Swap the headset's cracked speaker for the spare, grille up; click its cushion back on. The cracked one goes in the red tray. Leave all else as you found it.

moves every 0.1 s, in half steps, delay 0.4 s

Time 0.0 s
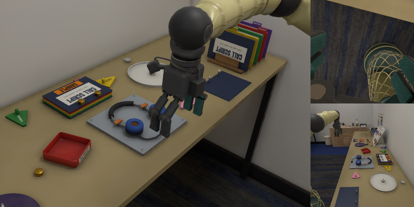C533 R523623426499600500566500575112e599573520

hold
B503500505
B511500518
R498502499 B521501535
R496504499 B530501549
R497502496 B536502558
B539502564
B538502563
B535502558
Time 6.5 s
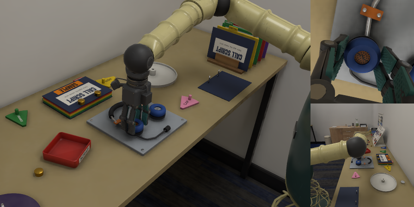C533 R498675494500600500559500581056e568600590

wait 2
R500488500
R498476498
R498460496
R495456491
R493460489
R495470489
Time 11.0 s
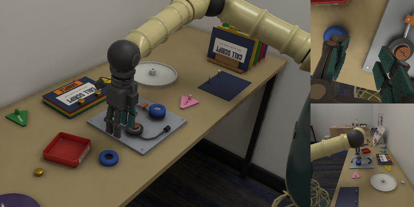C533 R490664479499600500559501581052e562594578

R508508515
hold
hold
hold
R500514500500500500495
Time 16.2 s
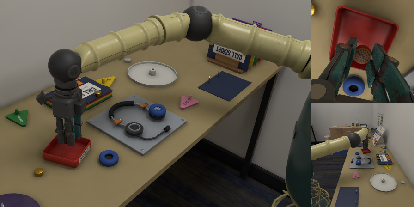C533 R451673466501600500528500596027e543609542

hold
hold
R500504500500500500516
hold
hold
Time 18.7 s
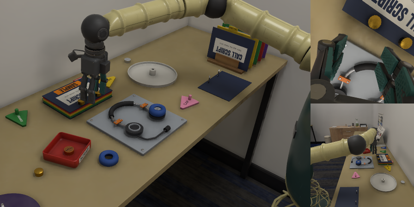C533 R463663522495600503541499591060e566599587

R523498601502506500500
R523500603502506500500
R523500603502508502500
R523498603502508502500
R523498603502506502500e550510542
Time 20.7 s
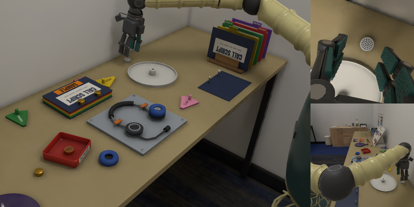C533 R486670623489599508559500581060e612608626

hold
hold
R498498496
hold
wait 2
R497514510500500500487
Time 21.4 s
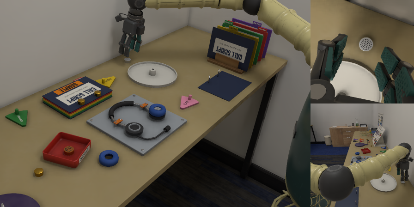C533 R486670623489599508559500581060e613608626

R494532517
R494538515
R497534510
R500528504
R500524500
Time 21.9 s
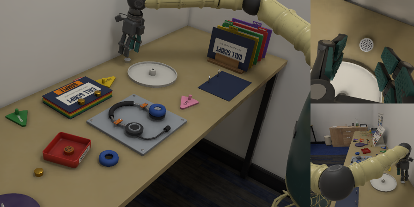C533 R485672624489599508559500581049e612609626

R500514498
hold
hold
R500498498500500500472
hold
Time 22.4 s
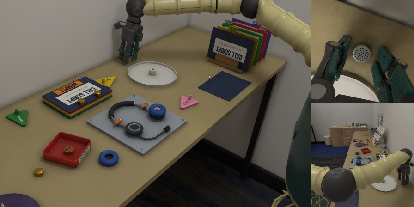C533 R484681626489599508559500581047e611612626

hold
hold
hold
hold
hold
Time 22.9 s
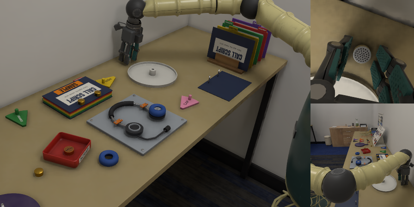C533 R485681626489599508559500581027e611612626

R500498500500500500490
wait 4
R500480496
R501456494
R502436486
R503430476
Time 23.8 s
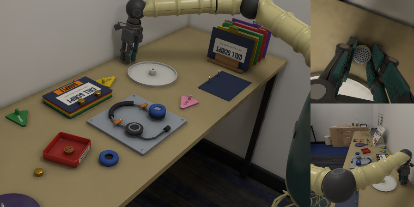C533 R485681626489599508559500581027e611612626

R501440476
R500454484
R501476492
hold
hold
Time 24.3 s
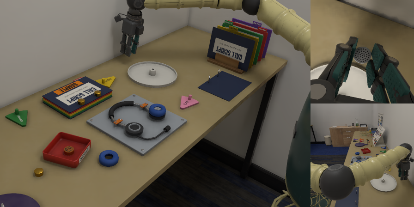C533 R485669623488599508559500581027e612607626

hold
hold
R500498498
R502498484e498504500
R504498460e498502500
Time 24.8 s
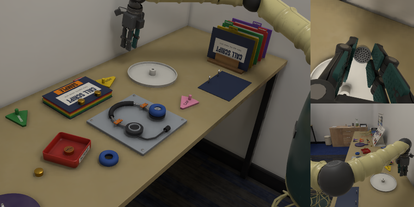C533 R485663621489599508559500581027e612604625

R507500432e500500500
R508498408
R512498395
R512498391
R512498391
R512498391
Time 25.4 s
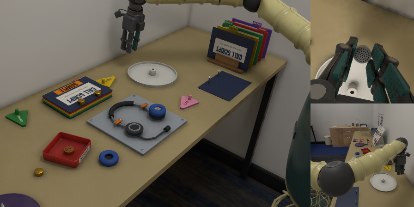C533 R486663613489599508559500581027e612604625

R510498390e472492483
R512498391e468494480
R512500391e464494478
R512498391
R510500388
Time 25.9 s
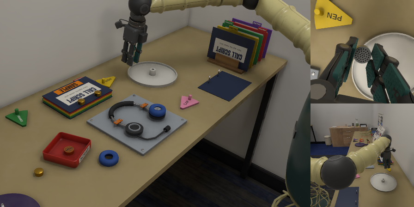C533 R489663584488599508559500581027e608601623

R510500390
R512500391
R512498391e454490463
R512498393e450494458
R512500393e449492454
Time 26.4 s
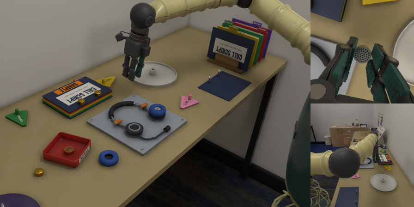C533 R492663550489599508559500581027e595597614

R512500393500500500500e447490450
R512500391e446492446
R511504397
R510510409
R508516426
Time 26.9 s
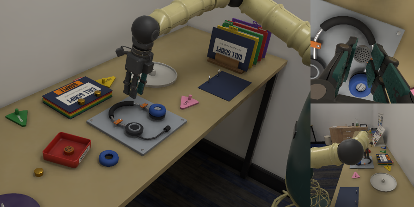C533 R495663523489599508559500581027e585595605

R506522448
R503518470
R501508488
R500500496
hold
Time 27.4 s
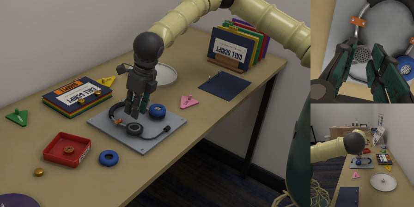C533 R498666495489599509559500581027e570593589

hold
hold
hold
R502500502
hold
hold
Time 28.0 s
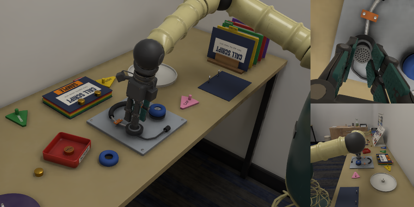C533 R498668493489599508559500581027e569593588

hold
R504512498
R510522499
R508522499
R502516500
R500514500
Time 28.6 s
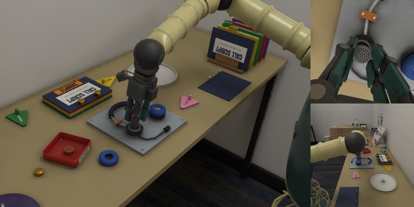C533 R498668493489599508559500581027e569593589

R500512500
R502508500
hold
hold
R502500500
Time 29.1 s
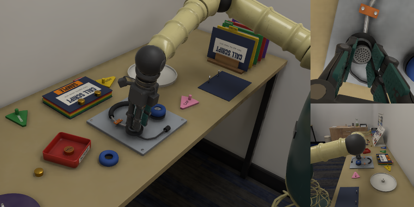C533 R499673493489599508559500581027e569596589

R500490500
R500482500
R500482498
R500488498
Re498506500
hold
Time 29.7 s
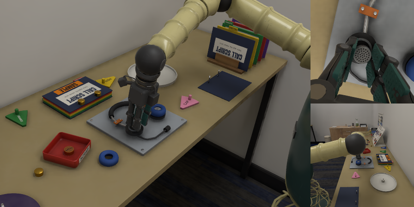C533 R500672493489599508559500581027e569595589

hold
R498510498
R498520496
R498522496
R500516498
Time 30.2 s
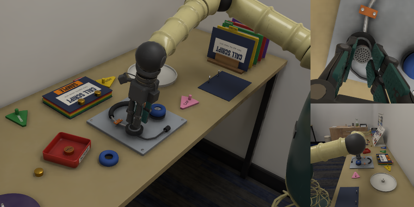C533 R500670493489599508559500581027e569595589

R502508500
hold
hold
R502500500
R502490500
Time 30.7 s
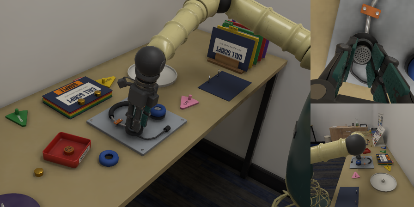C533 R499673492488599508559500581027e568596589

R500482500
R500482500
R500490500
hold
hold
hold
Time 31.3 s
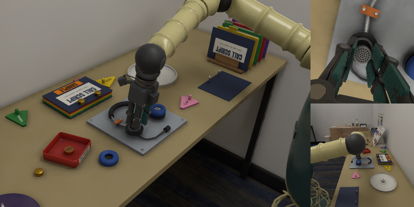C533 R499670493489599508559500581027e569595589

R498508498
R498518498
R500520498
R500516500
R500510500
hold
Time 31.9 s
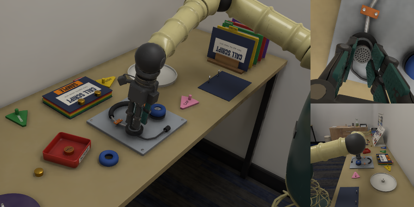C533 R499672492489599508559500581027e569595589

hold
R500500500
R500490500
R500482500
R502480500
hold
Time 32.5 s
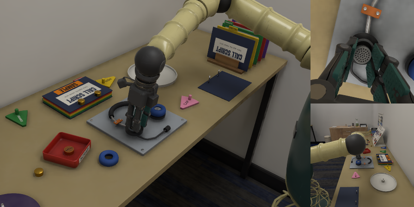C533 R499673492488599508559500581027e568596589

hold
hold
R500508500
R500518502
R500520502
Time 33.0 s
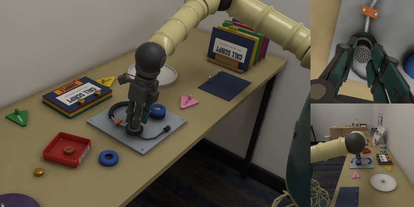C533 R499670492489599508559500581027e569594589

R502516500
R502510498
hold
hold
R502500500
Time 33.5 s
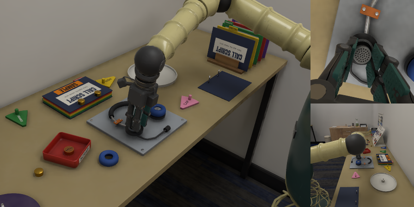C533 R499673493489599508559500581027e569596589

R500490500e502502502
R500482500
R500482500
R500488498
hold
hold
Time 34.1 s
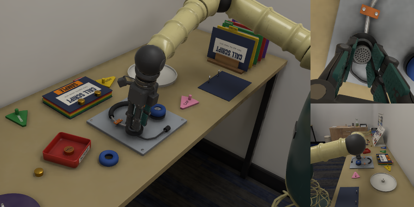C533 R499672493489599508559500581027e569596589

hold
R496508502
R492518503
R494522501
R498518500
hold
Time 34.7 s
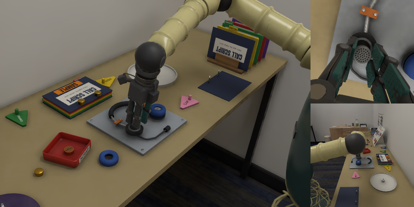C533 R499670493489599508559500581027e569595589

hold
R500502500
hold
R500502500500500500517
hold
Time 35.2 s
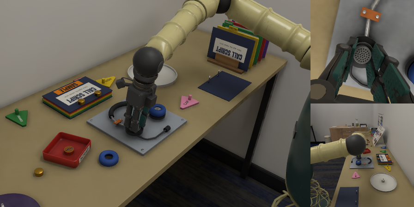C533 R498674493489599508559500581027e568597589

hold
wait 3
R497476494500500498540
R492454483498500498500
R479450455497500494500
R464458428493500489500e456498439
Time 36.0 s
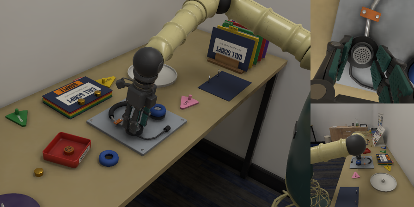C533 R498674493489599508559500581044e568597589

R454478408493500489500e446512424
R452496404493500491500
R457516413493500493500
R462528423494500495500
R472534445
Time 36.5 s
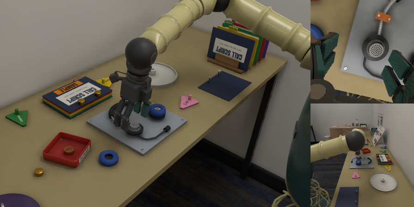C533 R493664484494600505559500581084e563594581

R482532464
R492518483
hold
R500500500500500500500
hold
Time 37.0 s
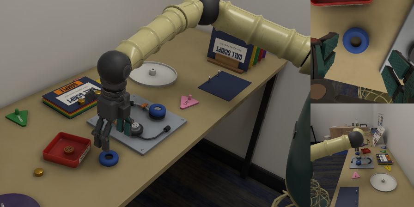C533 R482669461500600500559499581084e550601559

R500504500500500500490
R498518502
R496534504
R496540504
R498536502
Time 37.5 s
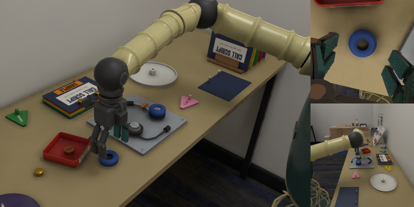C533 R481671460500600500559500581084e549601558

R500530500
R502526500
R500516500
R500506500
hold
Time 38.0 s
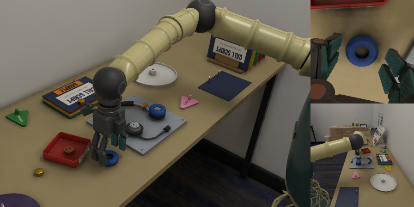C533 R480680461500600500559499581074e549606558

R500500500500500500475
hold
hold
hold
hold
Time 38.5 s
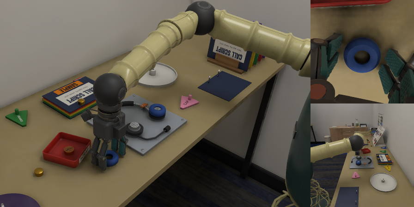C533 R480683461500600500559500581074e548607558

hold
R502478500
R502454502500500500490
R505432509
R508424515
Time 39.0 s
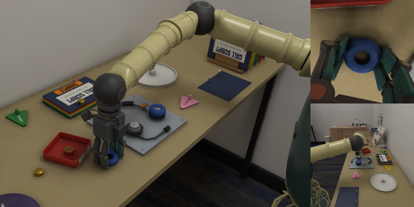C533 R480683461500600500559500581056e548607558

R506434515
R505454511
R504476504
hold
hold
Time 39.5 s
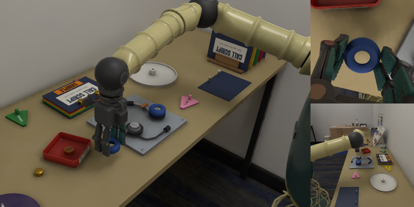C533 R482668463500600500559500581056e551598561

hold
hold
R512500521
R525500547
R536498574e536502572
R545498587e547504586
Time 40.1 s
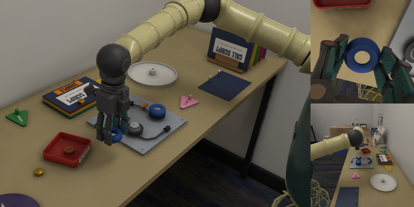C533 R482663464500600500559500581056e552596562

R547502590e551502584
R543506581e550504576
R533510562
R522514541
R510510519
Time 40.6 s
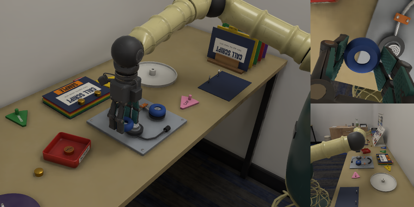C533 R492663484499600500559500581056e563597581

R503504506
hold
hold
R500518500
R500536500
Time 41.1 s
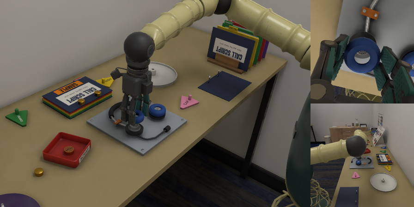C533 R498666494500600500559500581056e569598590

R500540498
R500532498
R500522498
R500516500
R500510500
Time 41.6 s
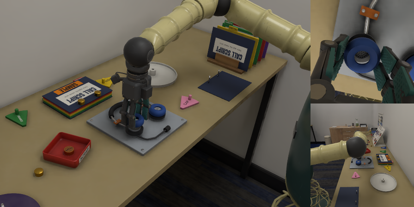C533 R498671494500600500559499581056e569600590

hold
hold
R500506500
R500502500
R500500500
R500498500
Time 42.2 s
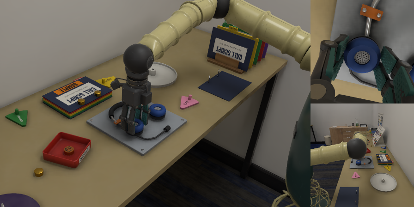C533 R498675494500600500559500581056e568602590

hold
R500496498
hold
hold
R500496500500500500522
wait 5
R500488498
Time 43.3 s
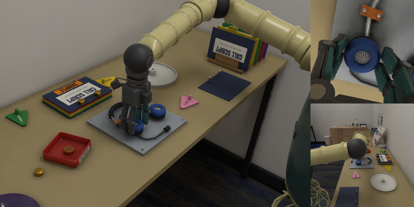C533 R498675494500600500559500581068e568602590

R500466498
R507444493
R522430484
R531424477e510464499
R537420474e509462495
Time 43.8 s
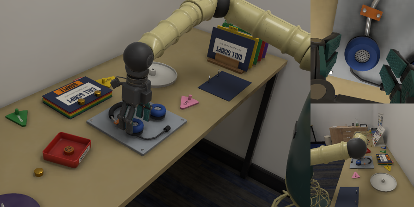C533 R497671493500600500559500581078e568600590

R533430475e507464493
R526448479
R515470488
hold
hold
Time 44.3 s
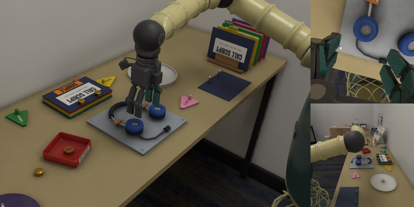C533 R505652488500600500559500581078e570591589

R500500500
hold
hold
hold
hold
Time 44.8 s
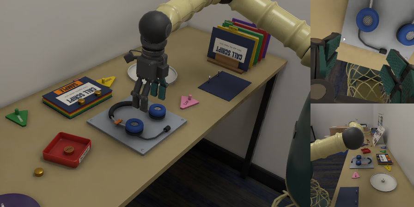C533 R507647486500600500559500581078e571587588

hold
hold
hold
hold
hold
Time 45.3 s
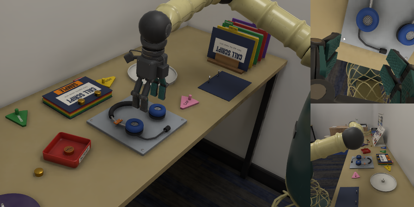C533 R507647486500600500559500581078e571587588

hold
hold
hold
hold
hold
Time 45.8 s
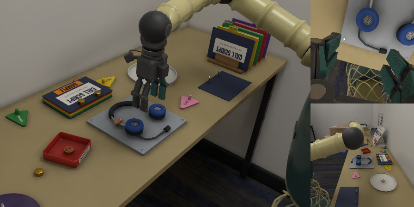C533 R508647486500600500559500581078e571587588

done
